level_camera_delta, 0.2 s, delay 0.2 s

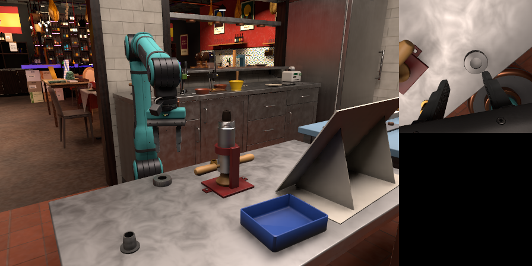R -99 259 785, 0 100 0, -100 0 -1, 52. Base. Camera 380, 0 26 96, 100 1 0

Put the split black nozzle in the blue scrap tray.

R564403494500487500500 B500500500
